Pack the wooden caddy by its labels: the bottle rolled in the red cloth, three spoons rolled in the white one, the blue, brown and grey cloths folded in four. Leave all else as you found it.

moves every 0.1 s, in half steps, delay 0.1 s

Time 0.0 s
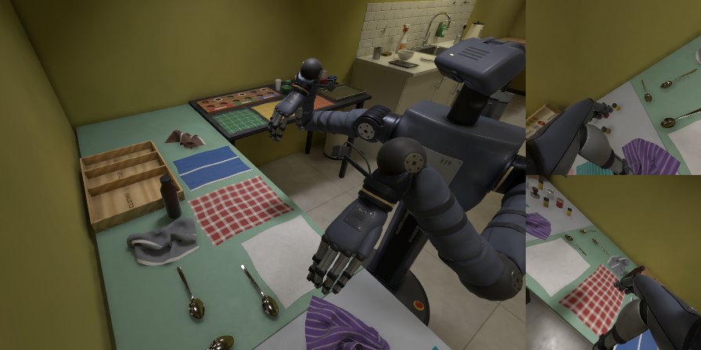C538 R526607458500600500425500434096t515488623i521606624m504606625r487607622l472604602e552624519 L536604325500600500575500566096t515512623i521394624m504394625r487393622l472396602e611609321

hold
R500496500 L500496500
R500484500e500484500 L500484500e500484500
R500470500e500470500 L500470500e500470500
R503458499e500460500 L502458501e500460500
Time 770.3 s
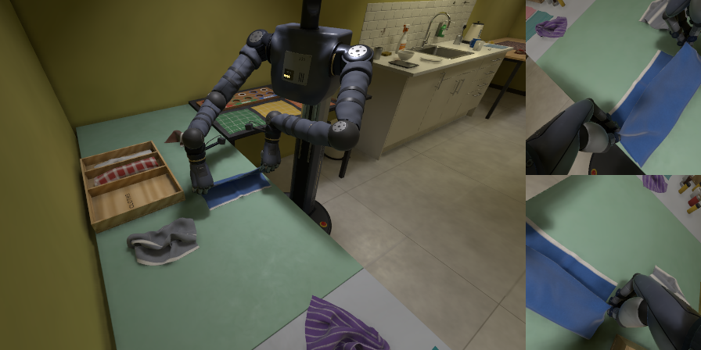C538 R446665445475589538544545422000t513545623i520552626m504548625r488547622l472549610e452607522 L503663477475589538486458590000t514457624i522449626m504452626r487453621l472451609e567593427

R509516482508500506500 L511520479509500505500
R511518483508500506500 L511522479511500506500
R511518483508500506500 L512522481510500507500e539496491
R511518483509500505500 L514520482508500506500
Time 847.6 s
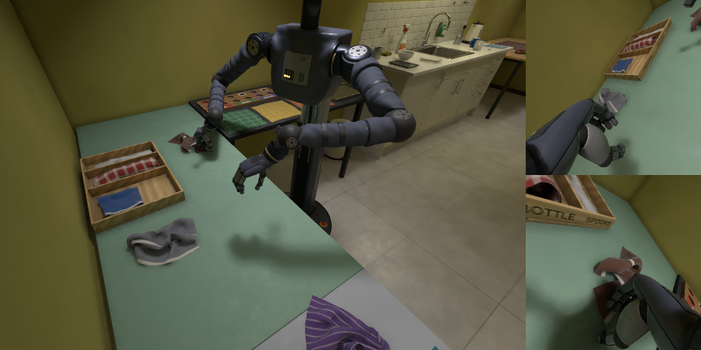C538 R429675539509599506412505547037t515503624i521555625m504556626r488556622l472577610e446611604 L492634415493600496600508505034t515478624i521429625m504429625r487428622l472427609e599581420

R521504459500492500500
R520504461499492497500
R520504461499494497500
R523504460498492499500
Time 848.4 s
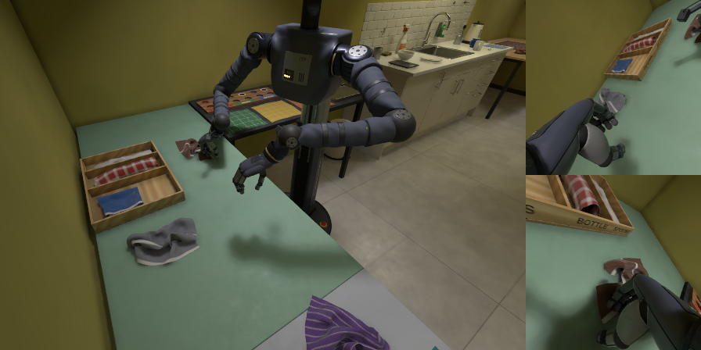C538 R438676521509599506407506536037t515503624i521555625m504556626r488556622l472577610e449621590 L492634415493600496600508505034t515478624i521429625m504429625r487428622l472427609e599581420

R525504461498494499500
R526504464500490500500
R526506464498488499500
R527506465498486499500
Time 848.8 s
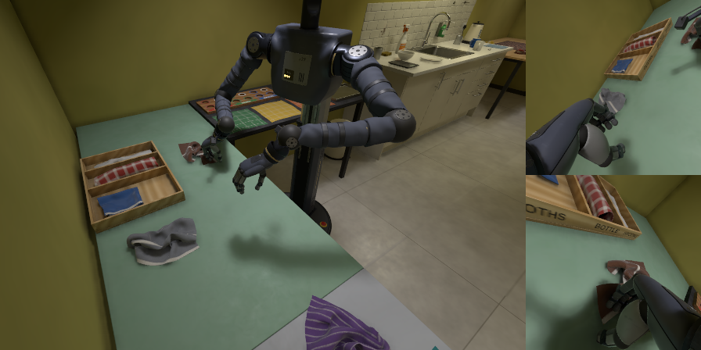C538 R443676513508600505405506531037t515503624i521554625m504556626r488556622l472577610e451624583 L492634415493600496600508505034t515478624i521429625m504429625r487428622l472427609e599581420

R532504465498486499500
R534504466498486499500
R535506468498484499500
R536506469498484499500
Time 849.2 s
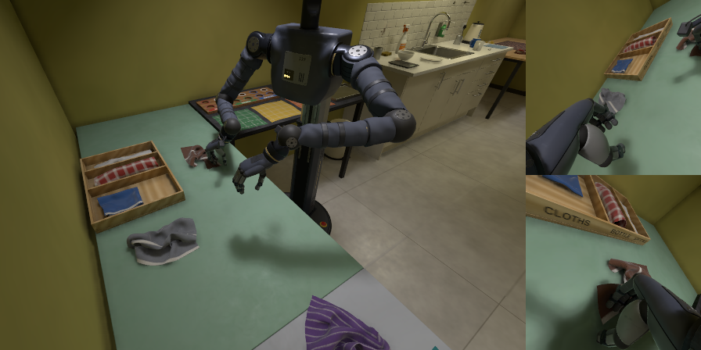C538 R449676506507600505402506520037t515503624i521554625m504556626r488556622l472577610e453627577 L492634415493600496600508505034t515478624i521429625m504429625r487428622l472427609e599581420

R537504472498486499500
R535504476499484497500
R535506480498484499500
R537506485498482499500
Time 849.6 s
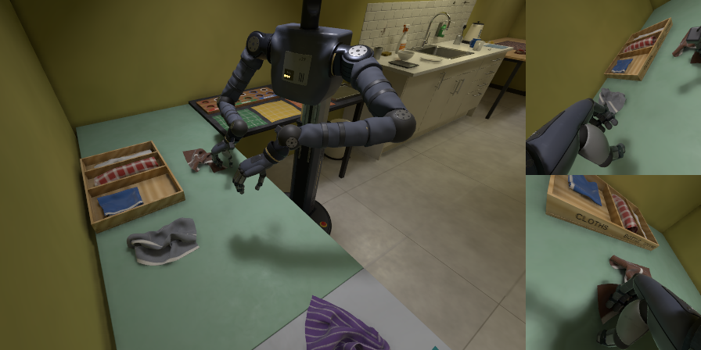C538 R457676500507600504401506509037t515503624i521554625m504556626r488556622l472577610e456629574 L492634415493600496600508505034t515478624i521429625m504429625r487428622l472427609e599581420

R544504489498480499500
R548504494498478499500
R549506501498478499500
R548506507498480499500
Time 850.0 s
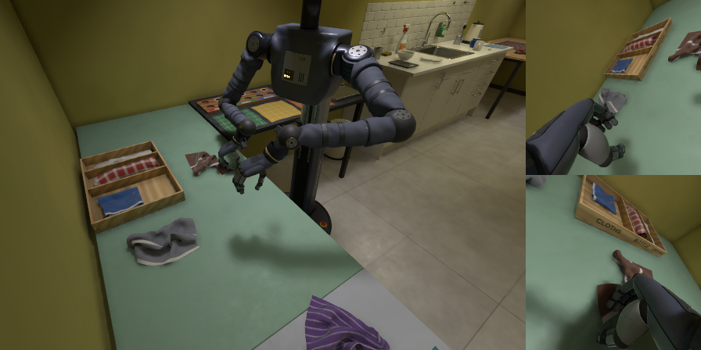C538 R466676499506600504400506493037t515503624i521555625m504556626r488556622l472577610e457630573 L492634415493600496600508505034t515478624i521429625m504429625r487428622l472427609e599581420

R544504514499480502500
R541506521498480504500
R536506526496482503500
R536506530496484503500
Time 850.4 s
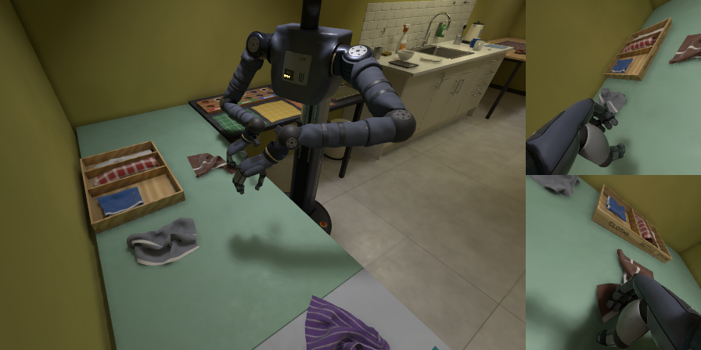C538 R475676502503600502402503479037t515503624i521555625m504556626r488556622l472577610e459630577 L492634415493600496600508505034t515478624i521429625m504429625r487428622l472427609e599581420

R534506534497484505500
R531506536497484505500
R524506535497486505500
R520506531498488504500
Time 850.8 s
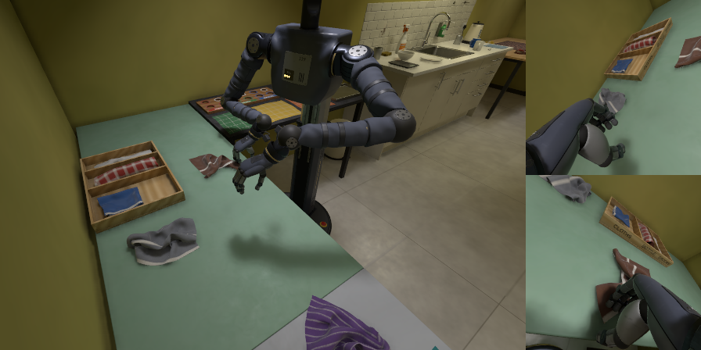C538 R481676509498600499405498468037t515503624i521555625m504556626r488556622l472577610e459629584 L492634415493600496600508505034t515478624i521429625m504429625r487428622l472427609e599581420

R514506525499492502500
R509506518499496502500
R504506509502498501500
hold
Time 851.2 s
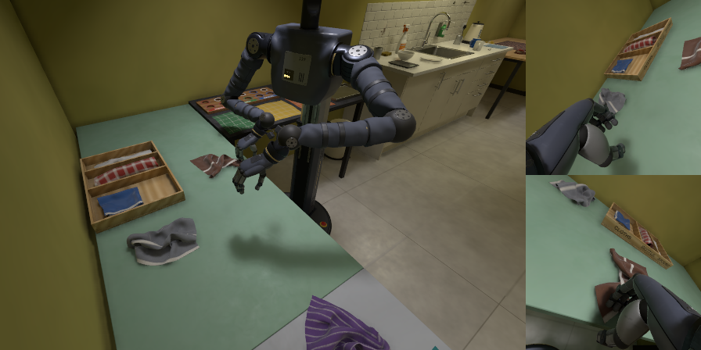C538 R483676513497600498407496465038t515503624i521555625m504556626r488556622l472577610e459628587 L492634415493600496600508505034t515478624i521429625m504429625r487428622l472427609e599581420

hold
hold
R502506505498498504500
R503506506496498507500
R505508507494498512500
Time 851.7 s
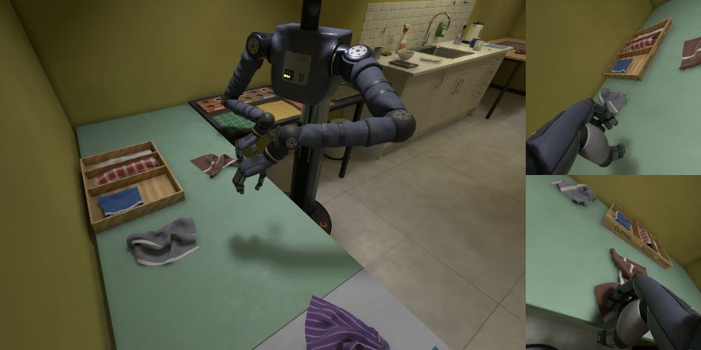C538 R483676513495600496407494464038t515503624i521555625m504556626r488556622l472577610e459628587 L492634415493600496600508505034t515478624i521429625m504429625r487428622l472427609e599581420

R507508508492496516500
R511506510491496518500
R511506510490496520500
R509506509490496520500
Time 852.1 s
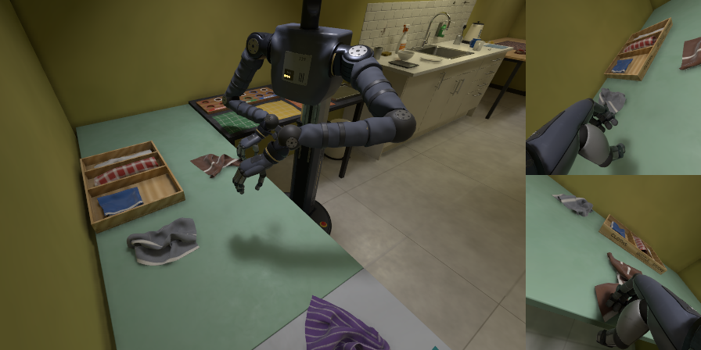C538 R484676514482598489409480463038t515503624i521556626m504556626r488556622l472577610e462630588 L492634415493600496600508505034t515478624i521429625m504429625r487428622l472427609e599581420

R507506508491496518500
R507506508489496517500
R506506510488496519500
R509506509490498520500
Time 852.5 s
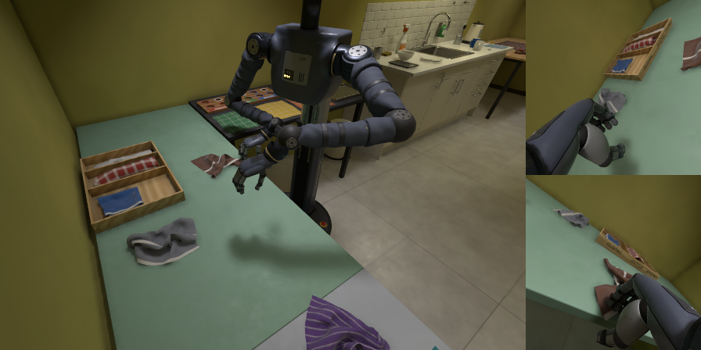C538 R485677515469593480415464462038t515503624i521556626m504557626r488556622l472577610e464630589 L492634415493600496600508505034t515478624i521429625m504429625r487428622l472427609e599581420

R507506508490498520500
R508506506490498520500
R508504506490498520500
R508504506489498517500
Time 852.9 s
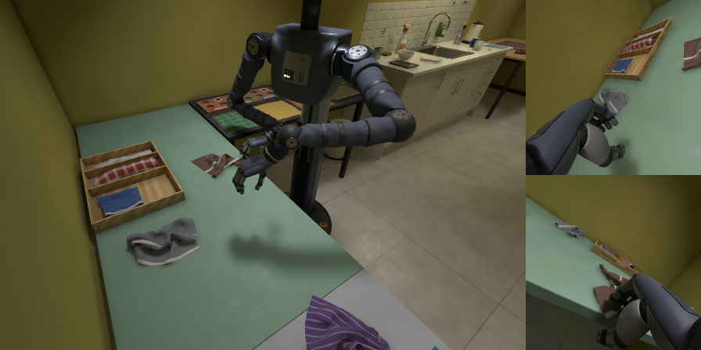C538 R487677516455585472423447465038t515503624i521556626m504557626r488556622l472577610e468632589 L492634415493600496600508505034t515478624i521429625m504429625r487428622l472427609e599581420

R505506507489498517500
R505506507490498520500
R506506505490498520500
R507508504489500517500
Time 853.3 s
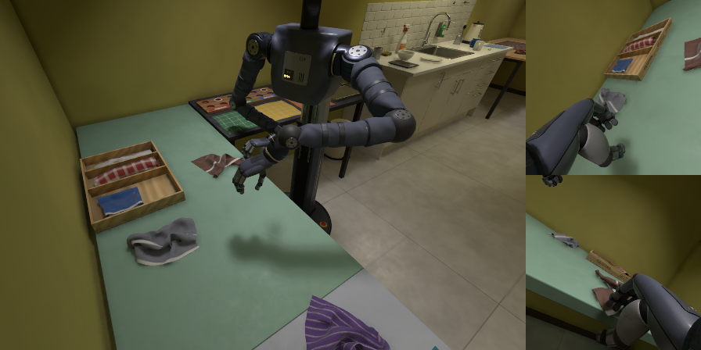C538 R488678517445576465431435468038t515503624i521556626m504557626r488556622l472577610e471634588 L492634415493600496600508505034t515478624i521429625m504429625r487428622l472427609e599581420

R504508505491500513500
R504504502494498511500
R504502502496500507500
hold
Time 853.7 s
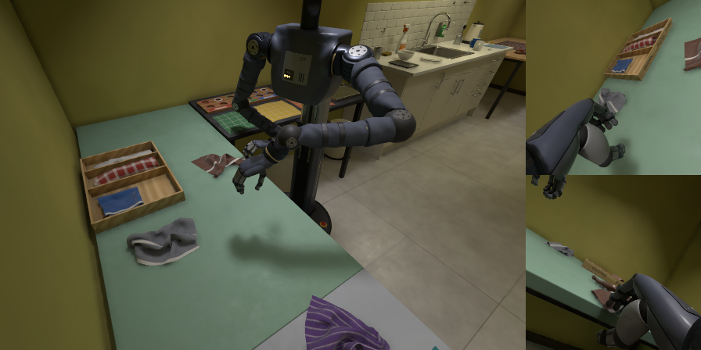C538 R488678517438568460438427472039t515503624i521557626m503558626r488556622l472577610e474635587 L492634415493600496600508505034t515478624i521429625m504429625r487428622l472427609e599581420

R499502502500500500500
hold
hold
Rt502515500
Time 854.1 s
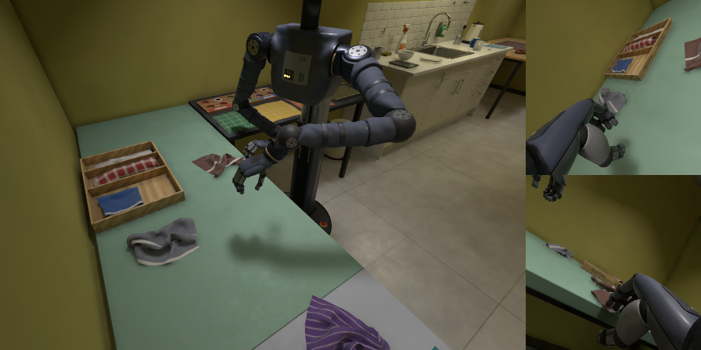C538 R488678518438567460438426473039t515503624i521557626m503558626r488556622l472577610e474635587 L492634415493600496600508505034t515478624i521429625m504429625r487428622l472427609e599581420

Rt503518501
Rt502517501
Rt502513500
hold
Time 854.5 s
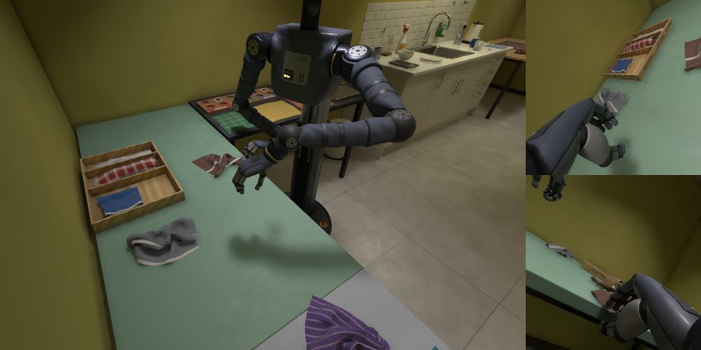C538 R488678518438567460438426473020t518523625i521557626m503558626r488556622l472577610e474635587 L492634415493600496600508505034t515478624i521429625m504429625r487428622l472427609e599581420

hold
hold
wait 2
R502500501
R504502502e509500509
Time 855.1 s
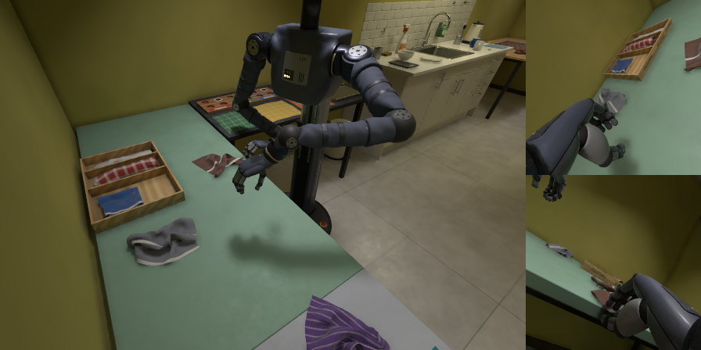C538 R489678518438567460438426472015t519527625i521557626m503558626r488556622l472577610e474635587 L492634415493600496600508505034t515478624i521429625m504429625r487428622l472427609e599581420

R504502502e512500515
R503502504e512500515
R504502505e511500513
Re511500513
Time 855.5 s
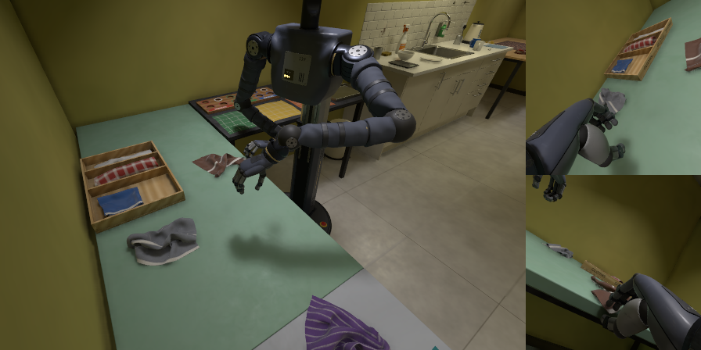C538 R489678518438567460438426473015t519527625i521557626m503558627r488556622l472577610e476635590 L492634415493600496600508505034t515478624i521429625m504429625r487428622l472427609e599581420

R502502501
hold
hold
Rt500510500
hold
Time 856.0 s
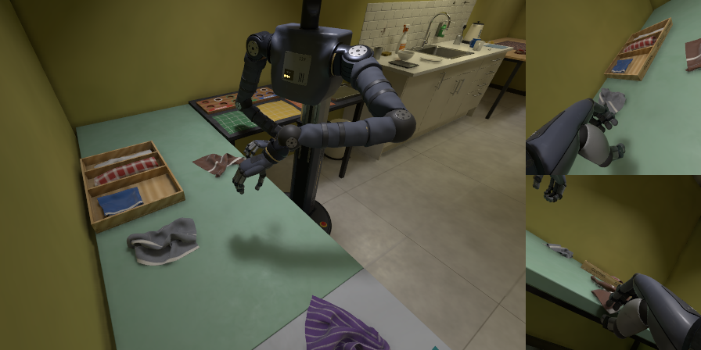C538 R490678518437567460438426473014t519529625i521557626m503559627r488556622l472577610e477635591 L492634415493600496600508505034t515478624i521429625m504429625r487428622l472427609e599581420

Rt501511499
Rt501509499
Rt501506499
hold
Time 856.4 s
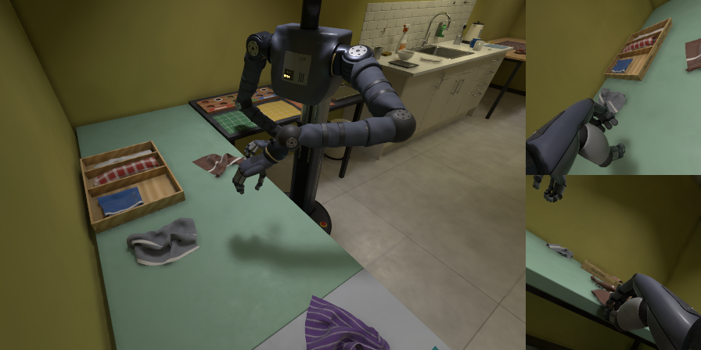C538 R490678518437567460438426473003t519540624i521558626m503559627r488556622l472577610e477635591 L492634415493600496600508505034t515478624i521429625m504429625r487428622l472427609e599581420

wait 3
R500500500t495503500i500492499m501492499r500495500l500497500
R502498501e508498511
R502496501t496505500i499492499m500497498r500495500l500497500e511498517
R502498501t499506500i499492498r500495500l500496500e510498514
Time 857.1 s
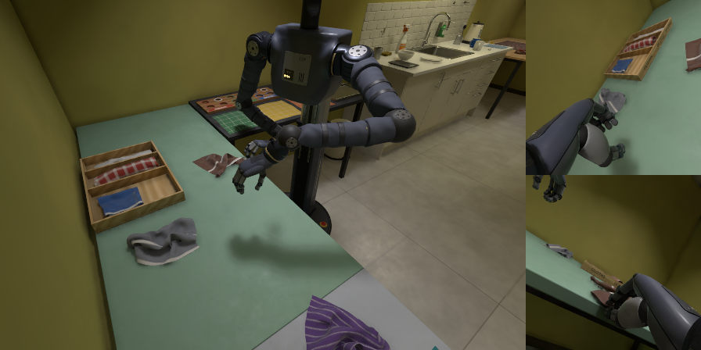C538 R490678519438567460438426472000t515541625i522554627m504555627r488551622l472574610e479635593 L492634415493600496600508505034t515478624i521429625m504429625r487428622l472427609e599581420

R502498501l501496500e509498514
R502496501t501507497m500496499l501491500e510498512
R500496500t502519493i498487495m501492498l500484500e505498507
Rt503528488i498482493m501490497l500480499
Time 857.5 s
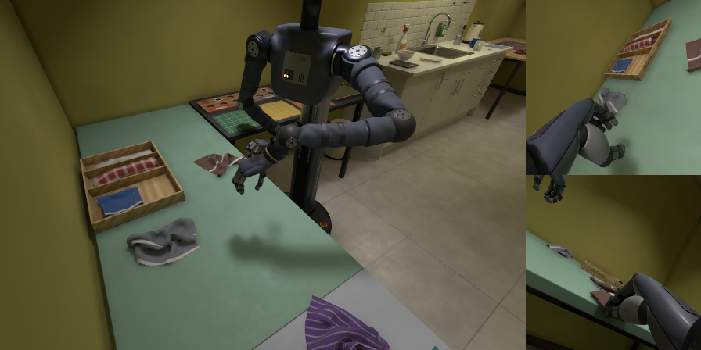C538 R490677519438567460438426472000t514542626i522553626m504553625r488548622l473566610e480634595 L492634415493600496600508505034t515478624i521429625m504429625r487428622l472427609e599581420

Rt504530487i498481492m501491497
hold
hold
Rt505526488
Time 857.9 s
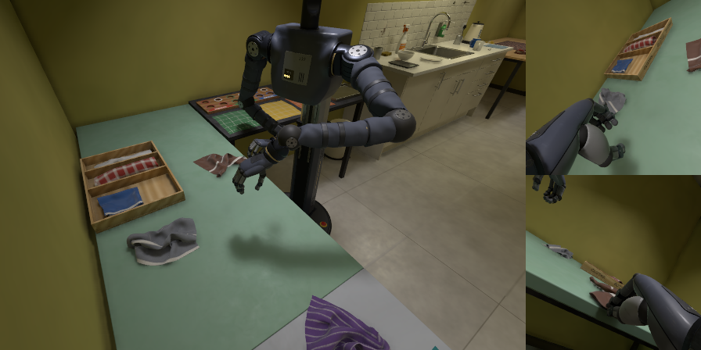C538 R490677519438567460438426472000t513546624i521552626m504548624r488547622l472549609e480634596 L492634415493600496600508505034t515478624i521429625m504429625r487428622l472427609e599581420

Rt505527488i498481492
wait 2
Rm500494497
hold
R500494500
R500484500e502496513
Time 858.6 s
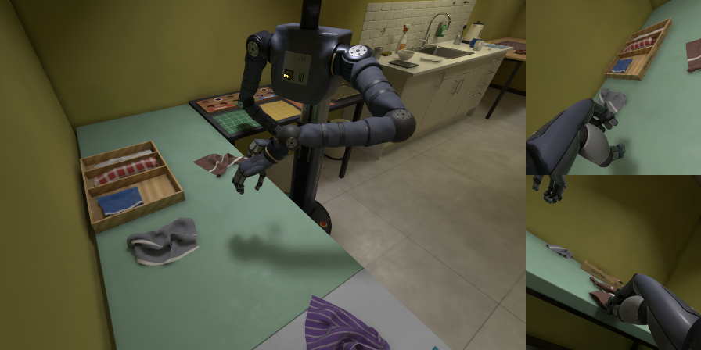C538 R490677519438567460438426472000t514547624i523551626m504548625r488547622l472549609e480634596 L492634415493600496600508505034t515478624i521429625m504429625r487428622l472427609e599581420

R497472501e506492523
R496462500501498498500e505490530
R491460495500494496500e499486533
R483462489499492493500e485484528
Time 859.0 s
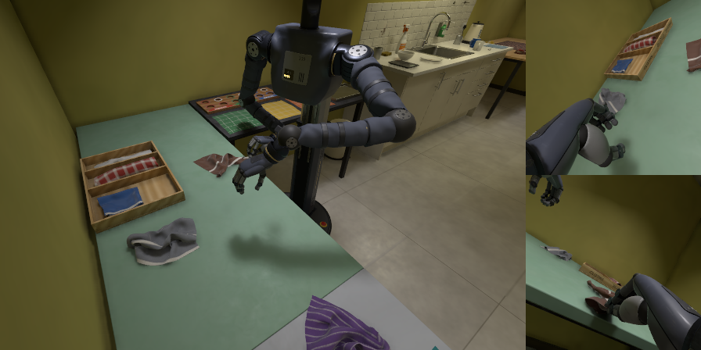C538 R490670518439568460438427471000t514547624i523551626m504548625r488547622l472549609e481632602 L492634415493600496600508505034t515478624i521429625m504429625r487428622l472427609e599581420

R476466485499492493500
R470468480500490491500
R466470475500490491500
R464470474498490490500
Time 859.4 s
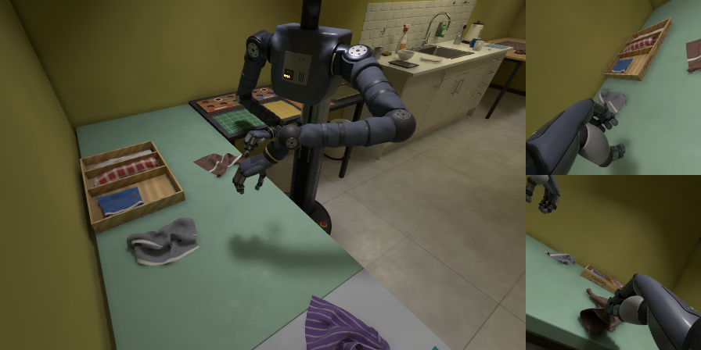C538 R483662513448573455435432466000t514547624i523551626m504548625r488547622l472549609e473628604 L492634415493600496600508505034t515478624i521429625m504429625r487428622l472427609e599581420

R464470474498490490500
R465470473500490491500
R468470474500492491500
R470468475500492491500
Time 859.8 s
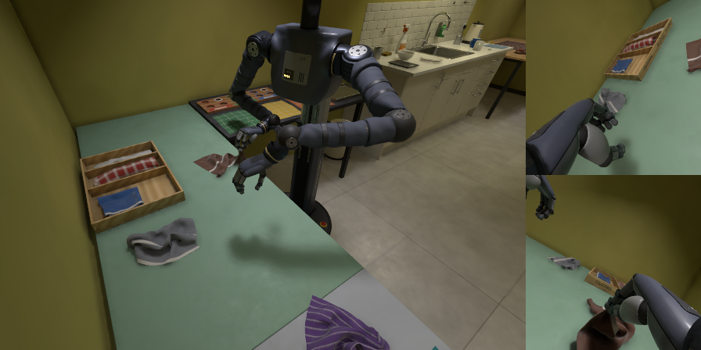C538 R477656508456576452433436462000t514547624i523551626m504548625r488547622l472549609e465625604 L492634415493600496600508505034t515478624i521429625m504429625r487428622l472427609e599581420

R472468476499492493500
R472468476499492493500e462482491
R472468476499492493500
R473468474501492494500
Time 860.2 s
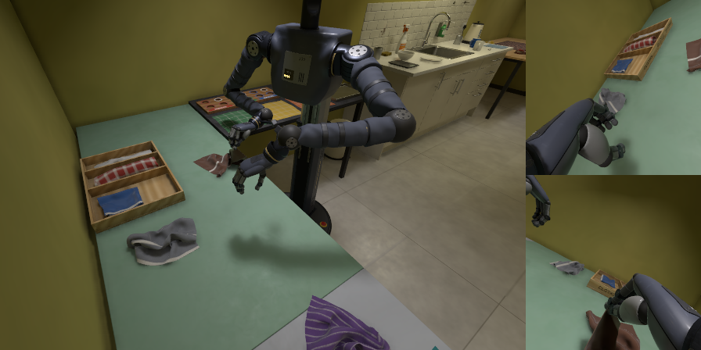C538 R470649502464578449432441457000t513547624i523550626m504548625r488547622l472549609e457621603 L492634415493600496600508505034t515478624i521429625m504429625r487428622l472427609e599581420

R475468474501492494500
R475468474499492493500
R475468474499492493500
R475466474499494493500
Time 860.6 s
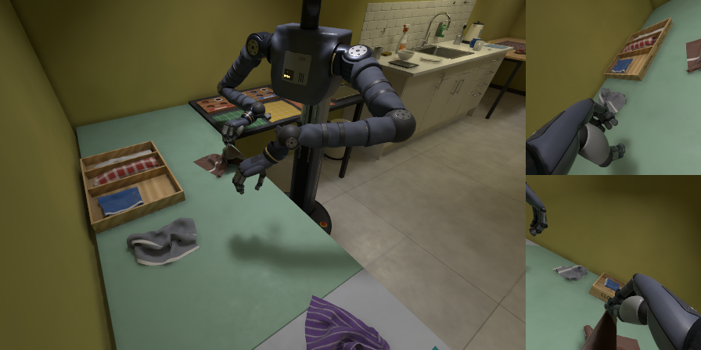C538 R465643497471580448431444453000t513547624i523550626m504548625r488547622l472549609e451617601 L492634415493600496600508505034t515478624i521429625m504429625r487428622l472427609e599581420

R475466474499494493500
R476468472501492494500
R478466473501492494500e467478481
R480464474499492493500
